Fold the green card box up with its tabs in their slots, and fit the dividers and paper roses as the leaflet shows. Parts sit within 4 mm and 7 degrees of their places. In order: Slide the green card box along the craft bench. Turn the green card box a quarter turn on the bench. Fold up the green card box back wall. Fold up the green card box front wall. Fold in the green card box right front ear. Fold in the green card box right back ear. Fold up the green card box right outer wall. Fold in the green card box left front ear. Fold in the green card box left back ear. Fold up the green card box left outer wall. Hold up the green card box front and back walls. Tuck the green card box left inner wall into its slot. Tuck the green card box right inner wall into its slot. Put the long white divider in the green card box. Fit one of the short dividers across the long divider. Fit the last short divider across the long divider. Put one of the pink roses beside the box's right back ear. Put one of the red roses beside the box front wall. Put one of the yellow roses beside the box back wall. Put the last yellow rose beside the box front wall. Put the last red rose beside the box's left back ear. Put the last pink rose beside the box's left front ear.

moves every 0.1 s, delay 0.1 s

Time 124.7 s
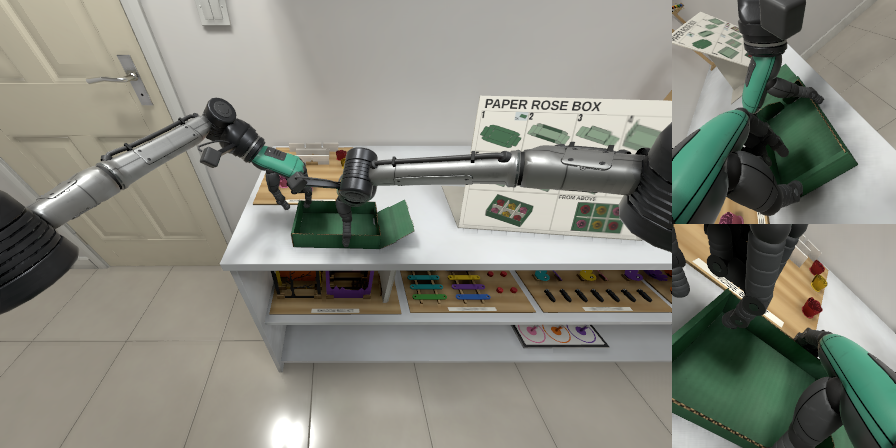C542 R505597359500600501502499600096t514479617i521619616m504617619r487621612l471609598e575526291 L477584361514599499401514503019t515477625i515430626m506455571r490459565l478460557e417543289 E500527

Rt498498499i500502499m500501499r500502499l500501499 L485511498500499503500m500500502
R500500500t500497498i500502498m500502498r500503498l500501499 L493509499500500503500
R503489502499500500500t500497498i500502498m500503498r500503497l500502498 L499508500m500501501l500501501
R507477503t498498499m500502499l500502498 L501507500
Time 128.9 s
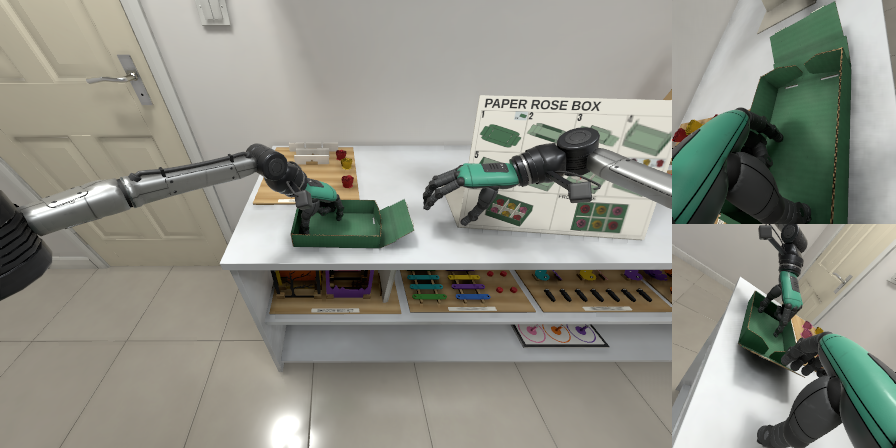C542 R560583352467594508409466522076t515501624i521592626m504592625r487593621l472594607e613543265 L492600361498600504417501445054t514500624i515406626m507457574r490459566l478461560e414540288 E500527

Rt500492500i497509500m500468484r501468491l502480503
Rt500489499i495511498m501456461r502451468l506453491
Rt501490499m502469457r502459453l507448465
Ri498503499m501486472r501481458l504470452
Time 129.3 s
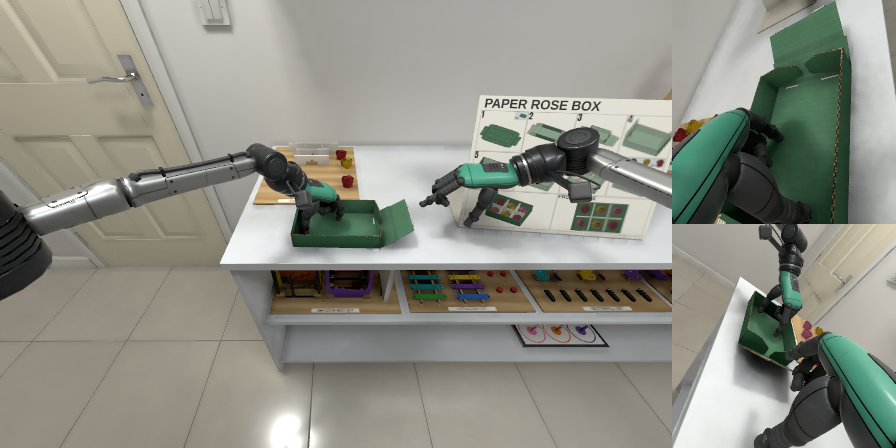C542 R560583352467594508409466522069t515492624i517602625m505551597r489549600l477556605e613543265 L492599361498600504417501445054t515500625i515406626m507457574r490459566l478461560e414540288 E500527

Rr501496481l500493465
Rm500498494l499502485
Rr501500498l500501496
Rr500501496l501500498 Lt503497500
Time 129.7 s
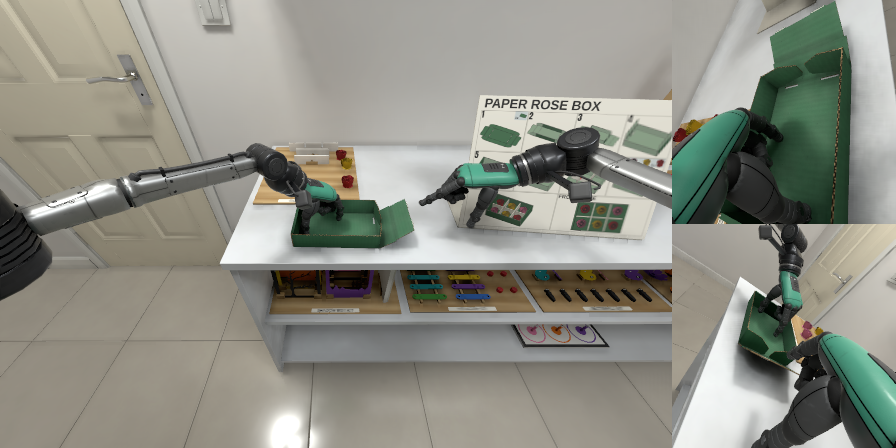C542 R560583352467594508409466522071t516488623i516605624m506544577r490539571l478539561e613543265 L492599361498600504417501445054t515500625i515406626m507457574r490459566l478461560e414540288 E500527

Rr500501496
Rr500500498
Rr500500499
R499501502t499506501i499496501
R496505503501499502500i499495501
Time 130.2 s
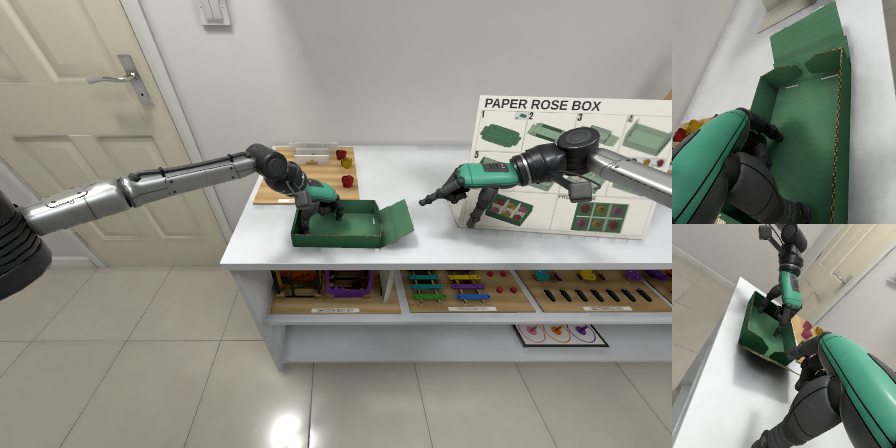C542 R560583352467594508409466522071t516488623i516604624m506543575r490540566l479539560e613543265 L492600361498600504417501445054t515500624i515406626m507457574r490459566l478461560e414540288 E500527

R493508504501498503500t500508501i500493501e496502505
R492509505501498503500t500507501i500498500
R493509506500498503500t500509500i500498499
R493509506500498503500t500511500i500497498
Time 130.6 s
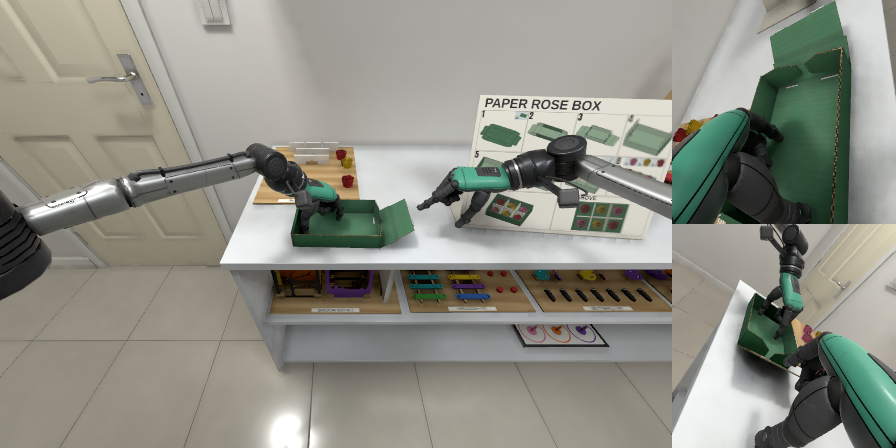C542 R557586354463592508410462519055t515498625i515593627m506543575r490540566l479539560e611543267 L492599361498600504417501445054t515500624i515406626m507457574r490459566l478461560e414540288 E500527

R492509506501499503500t500510500 Lt504497501
R492508505501499504500t500511500
R493508505501498504500t500511500i500495499
R492509505501498503500t500510500i500489500
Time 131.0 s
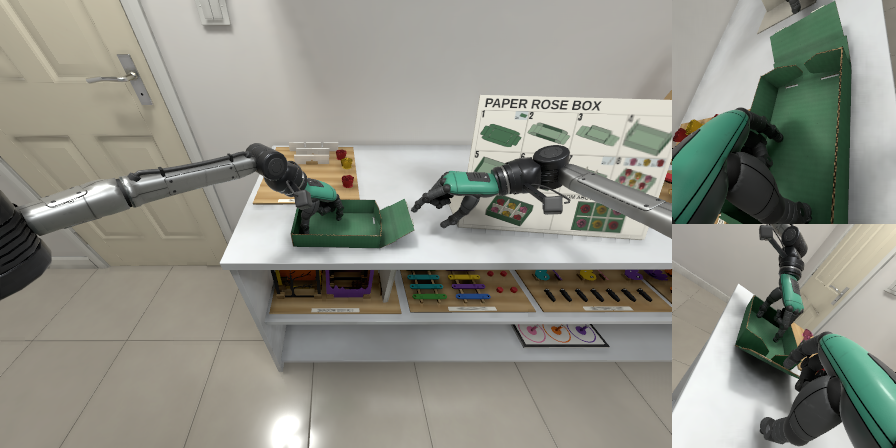C542 R554589356458590508411457517040t515512625i515590625m506543575r490540566l479539560e608547270 L492599361498600504417501445053t515500624i515406626m507457574r490459566l478461560e414540288 E500527

R492508505500498503500t500509500i500487500e491512506
R492508505500498503500t500508500i500488500e490513506
R493508505500499503500t500508500i500488500e491510505
Rt500505500i500491500
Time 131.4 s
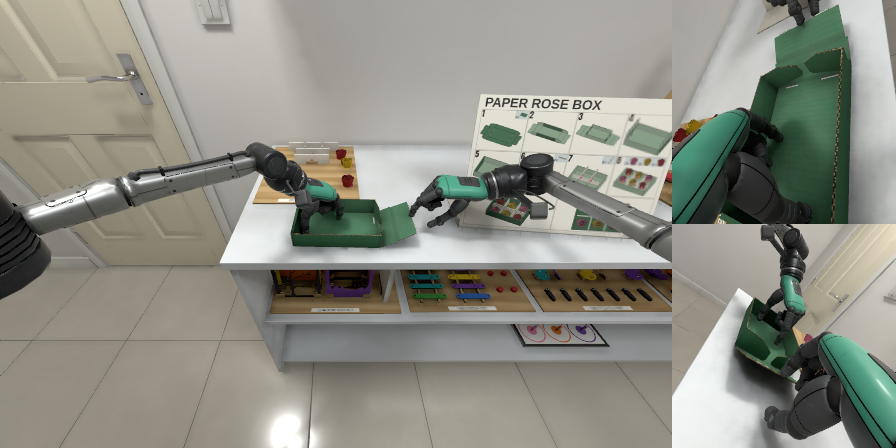C542 R551593358453588507413453514021t515523625i515575625m506543575r490540566l479539560e604551273 L492599361498600504417501445054t515500624i515406626m507457574r490459566l478461560e414540288 E500527

R499502501t501509498i501490498m500500498r500500499l500500499
Rt500500499i499499500m500500499
Rt500499500i499499500r499500500 Lt503497501
Rt501510498i501490498m500500499r500500499l500501499
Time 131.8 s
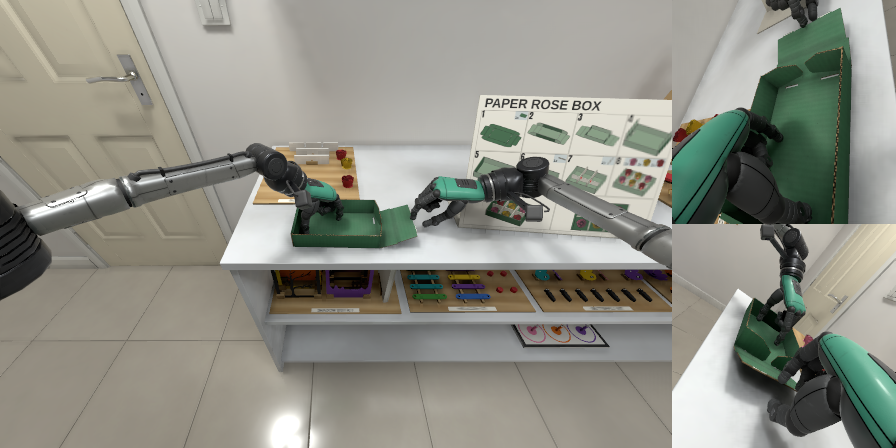C542 R550593358452588507413452514011t515529624i515567625m506543573r490540565l479539559e603552274 L492599361498600504417501445053t515500624i515406626m507457574r490459566l478461560e414540288 E500527

Rt502523493i503477492m501500497r500500497l501500498
R500501502t500498501i500502501m500500499r500500499l501500500
Rt499490503i499509503m500500502r500500502l500500502
Rr500500502l500500502
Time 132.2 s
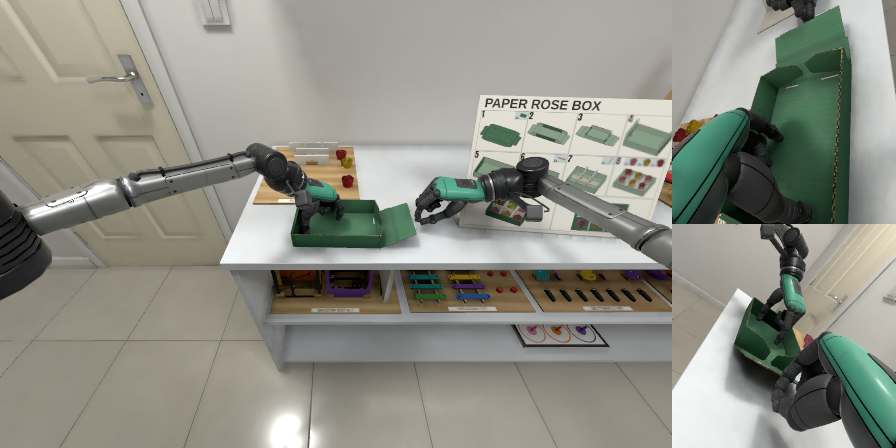C542 R550594358452588507413452514000t516540621i517554622m506543571r490540564l479539558e603552274 L492599361498600504417501445053t515500625i515406626m507457574r490459566l478461560e414540288 E500527

Ri499503501 Lt503497500
hold
hold
hold
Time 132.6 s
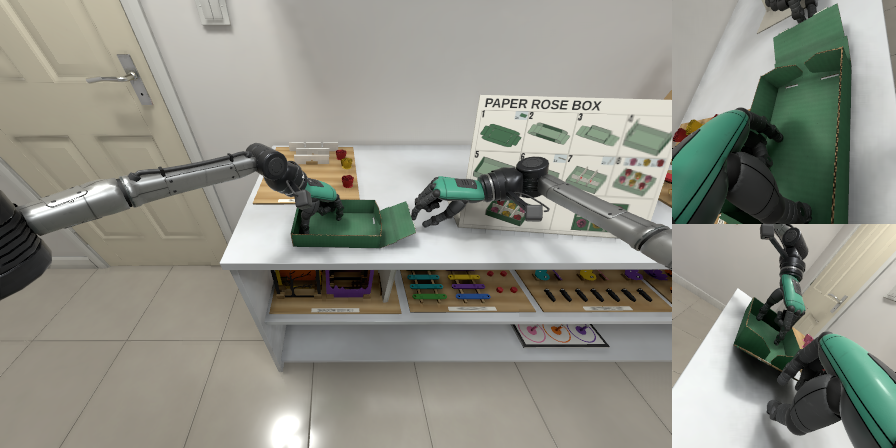C542 R550594358452588507413452514010t515529625i515564626m506543574r490540566l479539560e603552274 L492599361498600504417501445054t515500624i515406626m507457574r490459566l478461560e414540288 E500527

R496503501500499500500
R491505501500498500500
R487502501500497500500e492507504
R483498501500497500500
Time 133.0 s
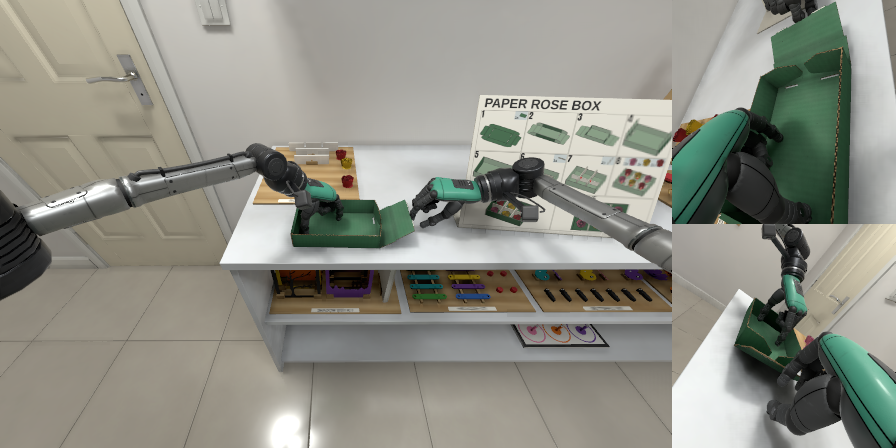C542 R548594359452587507413452512008t515529625i515561625m506543574r490540566l479539560e602553275 L492600361498600505417501445054t515500624i515407626m507457574r490459566l478461560e414540288 E500527

R479495502500496499500i499505501
R476492502500496499500i499508501 Li501500500
R473492502499496498500i499509501 Lt504493502
R474492502499496497500 Lt505492502
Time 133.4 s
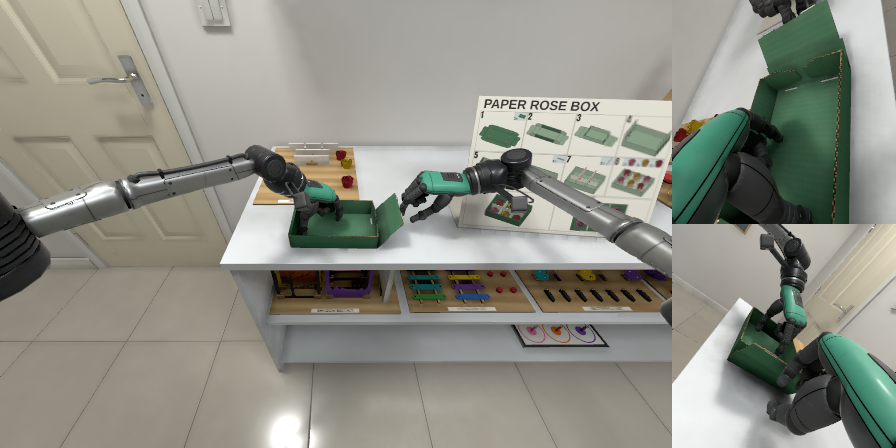C542 R541590359452587505413451508010t515529625i515564625m506543574r490540566l479539560e599554277 L492600362498600505417501445057t514503624i515407625m507457574r490459566l478461560e413541288 E500527

R478489503500496497500i500501500 Lt504491502
R480492502500496497500i500498500 Lt501493501i500503500l500500499
R482496502500498497500 Lt500489501i500509501m500500498r500500498l501499498
R484500502500499496500 Lt501484501i501514501m500500497r500500497l501500497
